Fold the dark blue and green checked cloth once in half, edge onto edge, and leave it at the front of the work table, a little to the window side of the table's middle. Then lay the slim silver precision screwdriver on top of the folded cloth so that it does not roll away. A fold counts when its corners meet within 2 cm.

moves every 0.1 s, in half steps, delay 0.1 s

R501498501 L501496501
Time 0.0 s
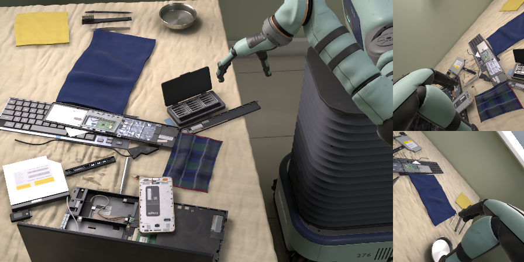C545 R528716622500600500401500489081t513490603i518589604m503590605e559689697 L537721514500600500599500512081t513510603i518411604m503410605e607706466

Lm500501500
Li498500500m500516499
Li497500500m500537488
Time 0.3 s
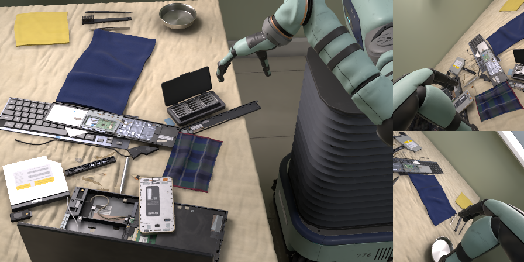C545 R528716622500600500401500489081t513490603i518589604m503590605e558689697 L537721514500600500599500512081t513510603i518411604m503412605e607706466

Li496500500m501547468
Li497500500m502535463
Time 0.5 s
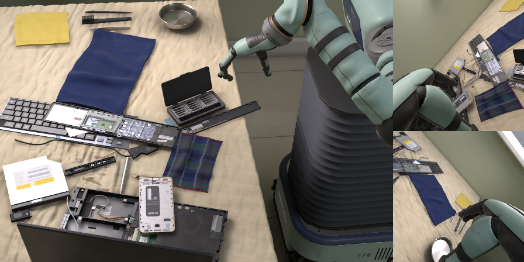C545 R528716622500600500401500489081t513490603i518589604m503590605e558689697 L537721514500600500599500512068t513510603i515411604m504448592e607706466

Lm501515474
Lm501504489
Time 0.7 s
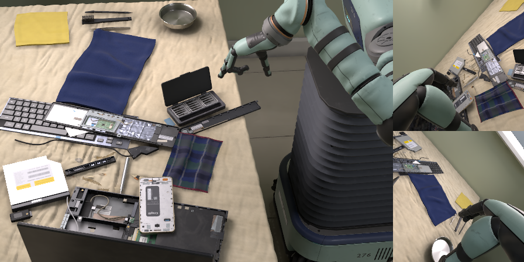C545 R528716622500600500401500489081t513490603i518589604m503590605e558689697 L537721514500600500599500512061t513510603i514411604m505462572e607706466

Lm500501494
Li500501500
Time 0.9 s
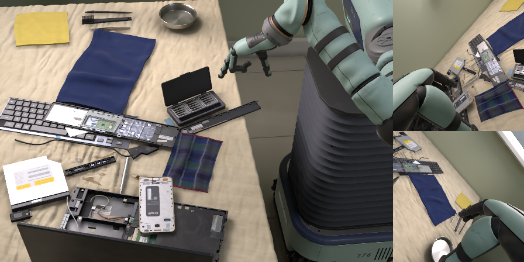C545 R528716622500600500401500489081t513490603i518589604m503590605e558689697 L537721514500600500599500512060t513511603i513412604m505464565e607706466

L500504503500496500500t500494501i499506501m500500497
L495516506500488500500t500489501i499511501
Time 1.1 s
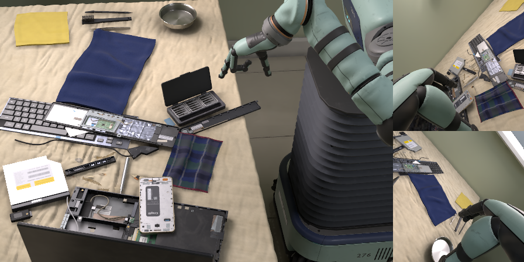C545 R528716622500600500401500489081t513490603i518589604m503590605e558689697 L537721514500600500599500512059t513510603i513414605m505464563e607706466

L490528510500478500500t500488501i500511500
L486538512500470500500t500488500
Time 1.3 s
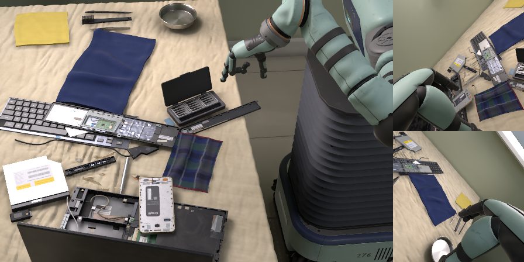C545 R528716622500600500401500489081t513490603i518589604m503590605e558689697 L536724515500600500598500518047t513503604i512422606m505464563e606706466

L482544513499466501500t500488500i500508499
L482548513499466501500t500488500i500511500
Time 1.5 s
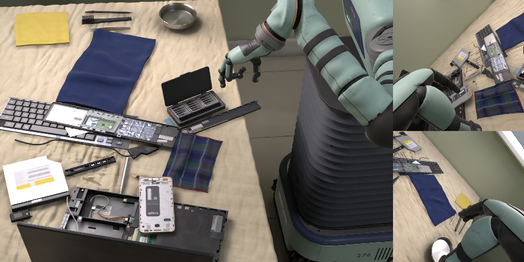C545 R528716622500600500401500489081t513490603i518589604m503590605e558689697 L533730516500600500594500534036t513494605i513428605m505464563e599708468

L482546516500466500500t500488500i500512500
R504496501 L482546516500466500500t500490500i500511500
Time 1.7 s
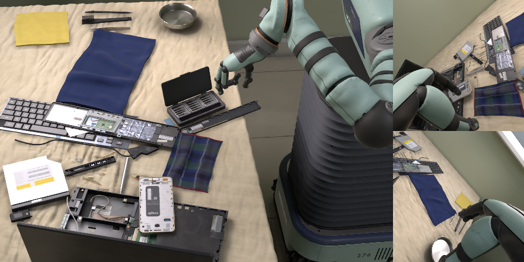C545 R528716622500600500401500489081t513490603i518589604m503590605e558689697 L531734517500600500590500543027t513488605i513434606m505464563e597709468

L483546515499464501500t500492500i500506500
L482546513499464501500t500498499i500506499
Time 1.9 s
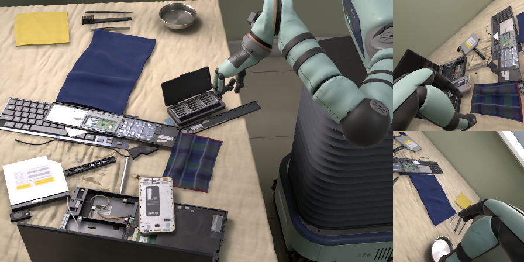C545 R528716622500600500401500489081t513490603i518589604m503590605e559689697 L529740519500600500584500555018t513482605i513440606m505464562e592710470

L481546515500466500500t501485496i502518495m500500498
L481546515500466500500t500499500i500502500m500499500
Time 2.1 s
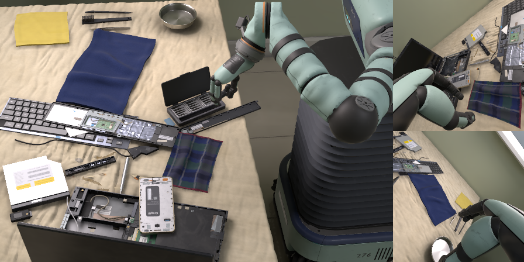C545 R528716622500600500401500489081t513490603i518589604m503590605e559689697 L527746520500600500575500566014t513480604i513444605m505464562e586711473

L482546513500464500500t500489497i501509497m500500499
L483548515501464501500t499505502i499491502m500500501e457492534
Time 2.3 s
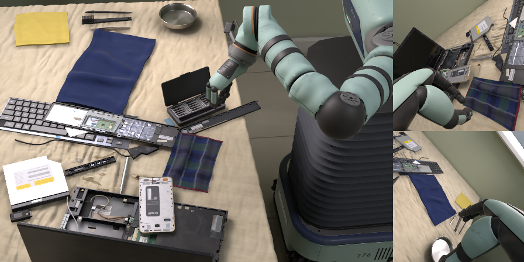C545 R528716622500600500401500489081t513490603i518589604m503590605e559689697 L524751522501600500566500575005t513475603i514450604m505463562e581711476

L483548515500466503500e459480538
L482546516500466500500e458454551
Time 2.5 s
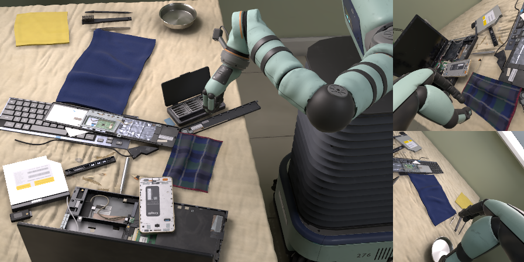C545 R528716622500600500401500489081t513490603i518589604m503590605e559689697 L522759524500600500552500585009t513476604i513446605m505463562e575708481

Re497502497 L484546517501466499500e461422568
L485542513500468500500e463404589
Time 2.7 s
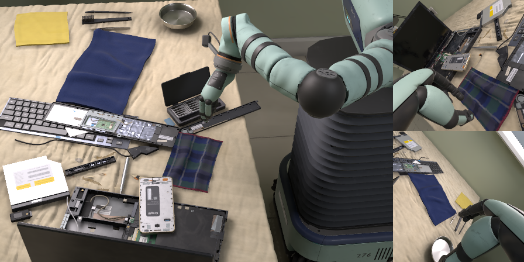C545 R528716622500600500401500489081t513490603i518589604m503590605e559689697 L520763526501600500543499590012t512478605i513443605m505463562e572705485

L487534507499472501500e471422583
L490520502499480501500e478456564
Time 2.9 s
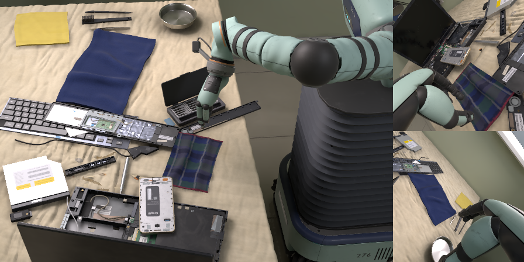C545 R528716622500600500401500489081t513490603i518589604m503590605e559689697 L518769527500600500530500595013t512478605i513443605m505463562e567690498

L496510499500488500500e487480537
Le493494516
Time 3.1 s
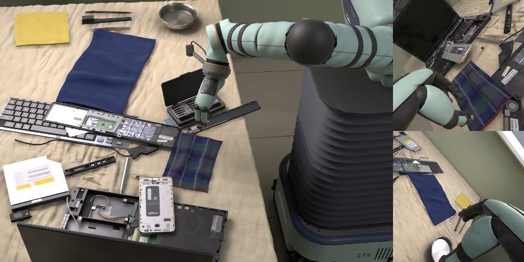C545 R528716622500600500401500489081t513490603i518589604m503590605e559689697 L517770527500600500525500597013t512478605i513443605m505463562e566687503

hold
hold
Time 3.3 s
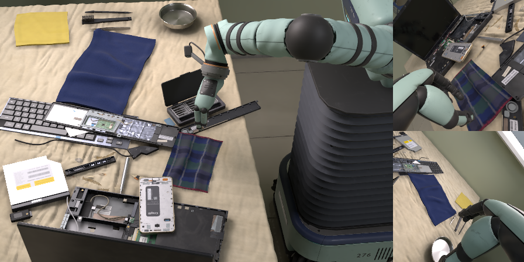C545 R528716622500600500401500489081t513490603i518589604m503590605e559689697 L517770527500600500524500597013t512478605i513443605m505463562e566687503

hold
hold
hold
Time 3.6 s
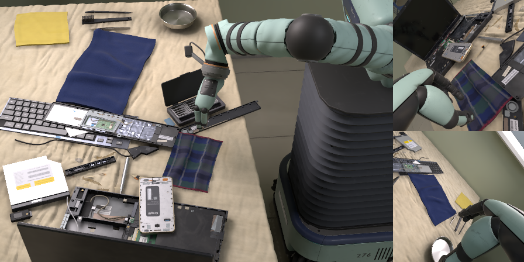C545 R528716622500600500401500489081t513490603i518589604m503590605e559689697 L517770527500600500525500597013t512478605i513443605m505463562e566687503

L504496501
L504494501
hold
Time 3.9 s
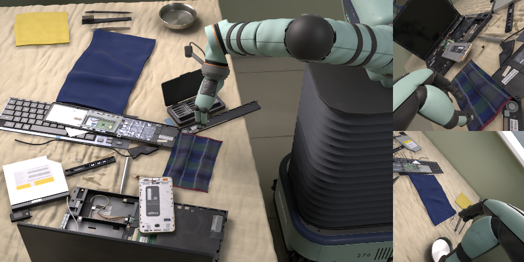C545 R528716622500600500401500489081t513490603i518589604m503590605e559689697 L517770527500600500525500597013t512478605i513443605m505463562e566687503

hold
L501502499
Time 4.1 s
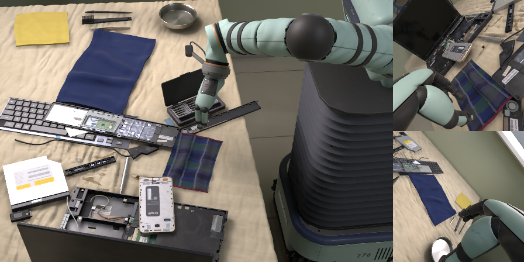C545 R528716622500600500401500489081t513490603i518589604m503590605e559689697 L517770527500600500525500597013t512478605i513443605m505463562e566687503

L499520499
L494540500499498501500e477518522
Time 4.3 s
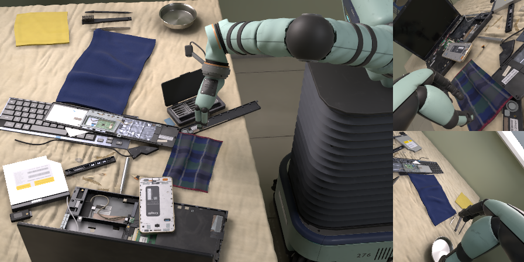C545 R528716622500600500401500489081t513490603i518589604m503590605e559689697 L517770527500600500525500597013t512478605i513443605m505463562e566687503

L493546502e475514529
L494542500500498500500e479516522
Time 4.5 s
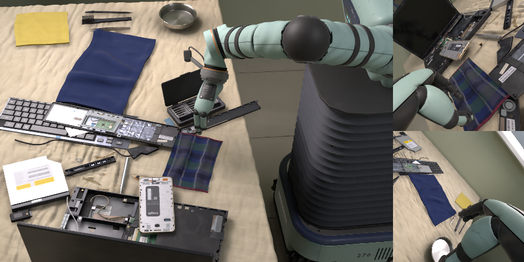C545 R528716622500600500401500489081t513490603i518589604m503590605e559689697 L516777527500600499524501597013t512478605i513443605m505463562e562690507

L499532499e482516519
L500524500e486514515
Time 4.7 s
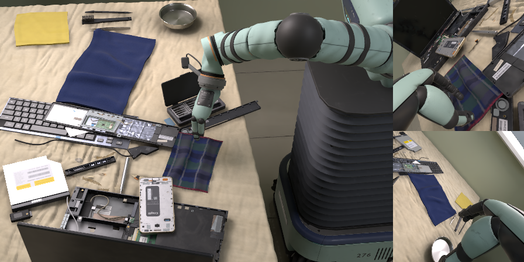C545 R528716622500600500401500489081t513490603i518589604m503590605e559689697 L515780527500600500523500597013t512478605i513443605m505463562e561690508

L501520501e489508514
L503518500e489508514
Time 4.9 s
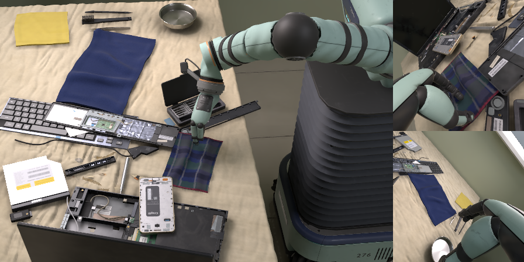C545 R528716622500600500401500489081t513490603i518589604m503590605e559689697 L515783527501600500523500597013t512478605i513443605m505463562e560691510

L501508499
Lt501501500
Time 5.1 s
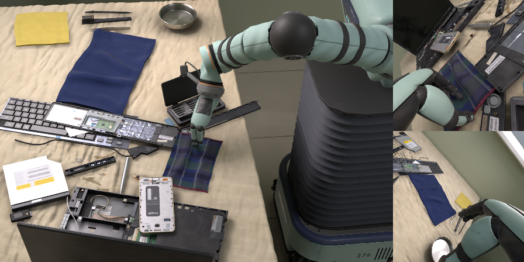C545 R528716622500600500401500489081t513490603i518589604m503590605e559688697 L515785527500600500523500597013t512478605i513443605m505463562e559691511

hold
hold
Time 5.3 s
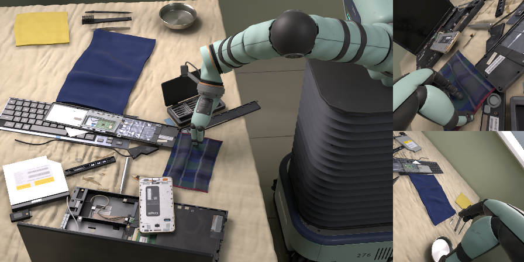C545 R529716622500600500401500489081t513490603i518589604m503590605e559688697 L515785527500600500523500597013t512478605i513443605m505463562e559692511

L503504497t501497500i500502500
L501502496t501495500i500504500
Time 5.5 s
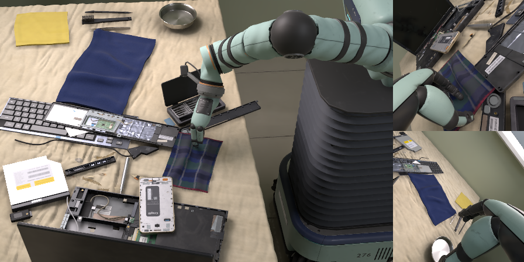C545 R528716622500600500401500489081t513490603i518589604m503590605e559689697 L515785527500600500523500597013t512479605i513443605m505463562e559692511

L501502493
L501502490t500494500i500504500
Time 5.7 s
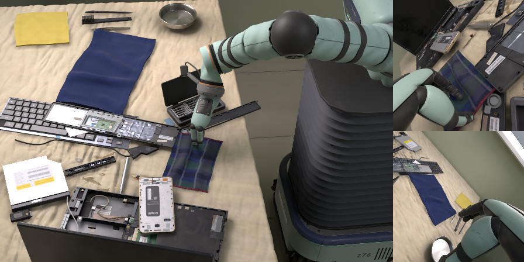C545 R528716622500600500401500489081t513490603i518589604m503590605e559689697 L515785527500600500523500597011t512477605i513445605m505463562e560692511

L501502490t500494500i500504500
L501502490t500494499i500504500
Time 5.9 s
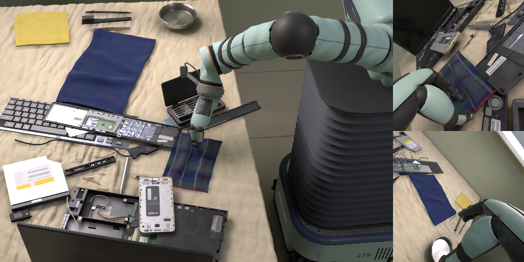C545 R528716622500600500401500489081t513490603i518589604m503590605e559689697 L515785526500600500523500597009t512476605i513447605m505463562e560692510

L501502490t501493499i501504500
L500502492t501493499i501505500
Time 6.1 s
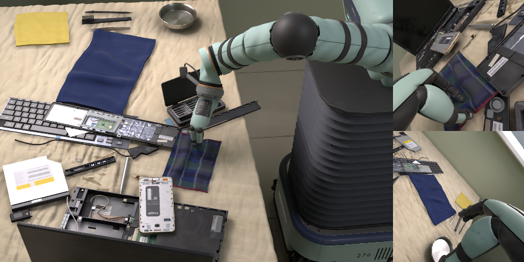C545 R528716622500600500401500489081t513490603i518589604m503590605e559688697 L515785526500600500523500597005t512474605i513449605m505463562e560692510

L501502493
Lt500495500i500504500
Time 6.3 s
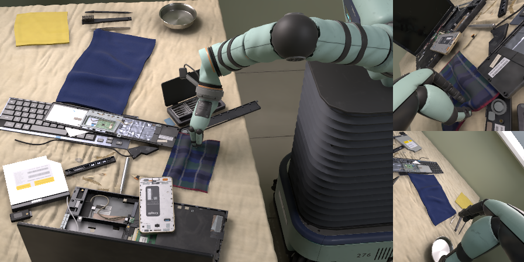C545 R528716622500600500401500489081t513490603i518589604m503590605e559688697 L514785525500600500523500597000t513470604i514453605m505463562e560692509

Lt500496500i500504500
L501500499t500495500i500504500
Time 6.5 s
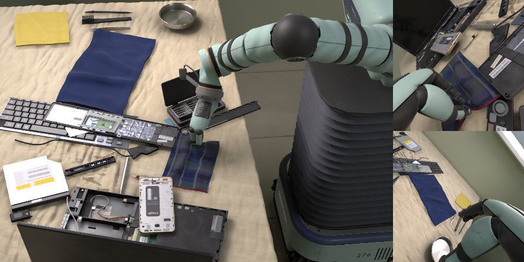C545 R528716622500600500401500489081t513490603i518589604m503590605e559688697 L514785524500600500523500597000t513469605i514454605m505463562e560692509

L503490497503500500500t500494500i501505499
L503478494507500498500t500493499i501506498
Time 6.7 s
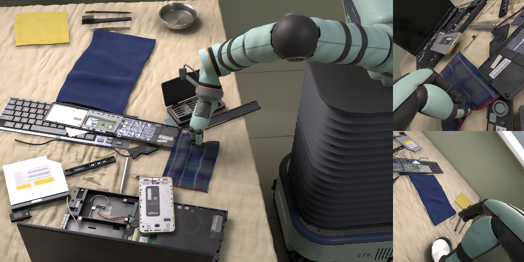C545 R528716622500600500401500489081t513490603i518589604m503590605e559689697 L514785524500600500523500597000t513468605i514456606m505463562e561691509

L501468487510500498500t500493498i501507498
L498460482510500498500t501487496i502512496m500500498
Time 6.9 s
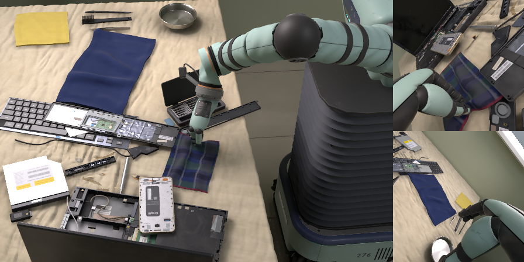C545 R528716622501600500401501489081t513490603i518589604m503590605e559688697 L514783524501600503523497597000t512467606i514455606m505463562e563690505

L496458472511500497500t502483493i503517493m500500497
L495460462513500498500t502482493i503517493
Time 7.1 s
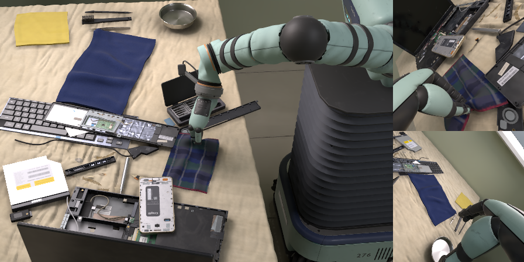C545 R528716622500600500401500489081t513490603i518589604m503590605e559688697 L514779522501600506523494597000t512467606i514456606m505463562e565689504

L492468456513500498500m500500497
L490476452513500495500
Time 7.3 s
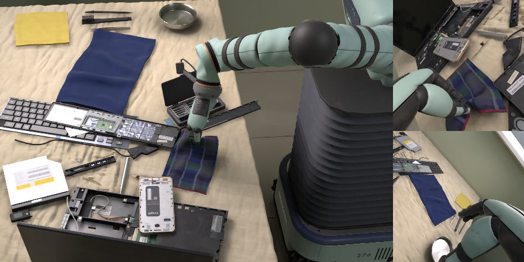C545 R528716622500600500401500489081t513490603i518589604m503590605e559688697 L513775518502599511523488597000t513468606i514457606m505463560e568688499

L490488449513500495500m500500497
L491500448513500498500
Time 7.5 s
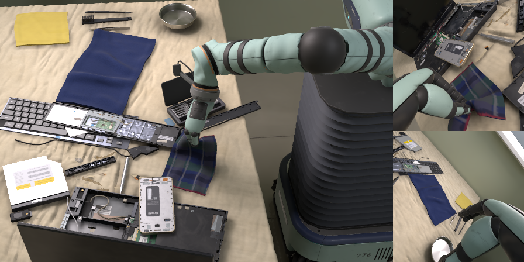C545 R528716622500600500401500489081t513490603i518589604m503590605e559688697 L512773513504599516523483596000t513468606i514457606m505463558e572689494

L492512454513500498500m500500497
L493520461513500498500
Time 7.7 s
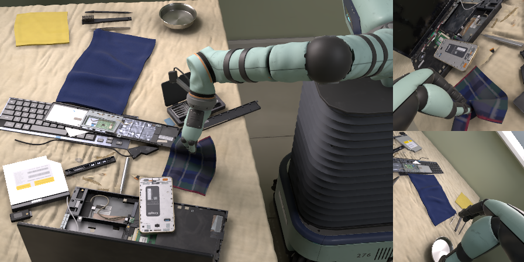C545 R528716622500600500401500489081t513490603i518589604m503590605e559688697 L510773506506597523523477595000t513468606i514457606m505463556e574692489

L495526470511500500500m500500498
L498530479510498498500m500499498
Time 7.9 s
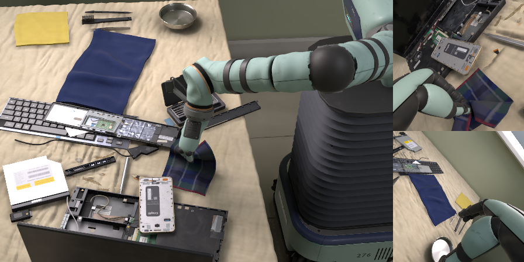C545 R528716622500600500401500489081t513490603i518589604m503590605e559688697 L509775503507596526522473594000t513468606i514457606m505463555e575694487

L500528489508500497500
L501522496507500498500
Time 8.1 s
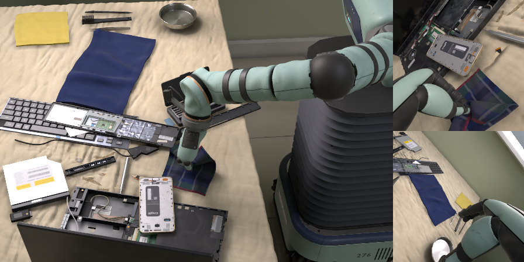C545 R528716622500600500401500489081t513490603i518589604m503590605e559688697 L509779500507595530522469593000t513468606i514457606m505463554e575696486

L501512499
hold
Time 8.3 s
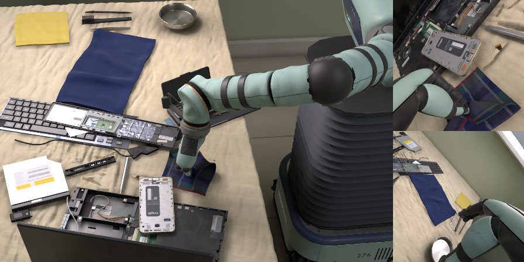C545 R528716622500600500401500489081t513490603i518589604m503590605e559688697 L509782500508594533521466592000t513468606i514457606m505462553e574698485

hold
hold
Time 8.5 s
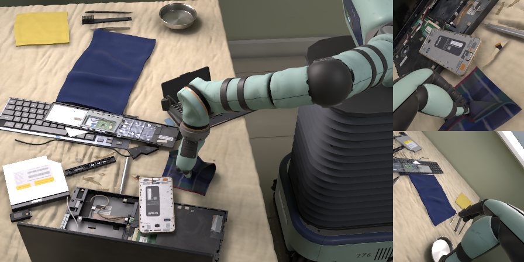C545 R528716622500600500401500489081t513490603i518589604m503590605e559688697 L509783500508594533521466592000t513468606i514457606m505462553e574699485

hold
L502496486500504500500
L503496470500508500500
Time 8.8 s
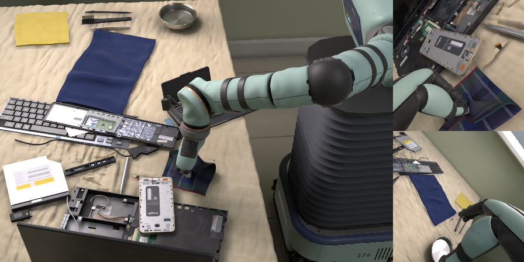C545 R528716622500600500401500489081t513490603i518589604m503590605e559688697 L509783500508594533521466592000t513468606i514457606m505462553e574699485

L502498466501508501500
L502498469501508501500
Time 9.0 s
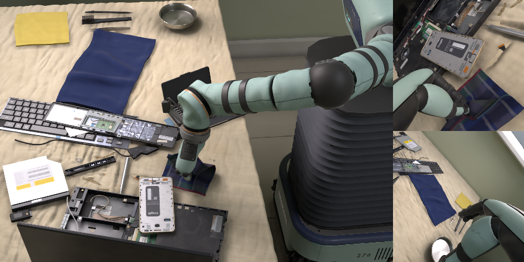C545 R528716622500600500401500489081t513490603i518589604m503590605e559688697 L509782497509594533524466591000t513468606i514457606m505462553e576699484

L501496482t501488495i501510496m500500502
Lt500500498i499497499m500501506
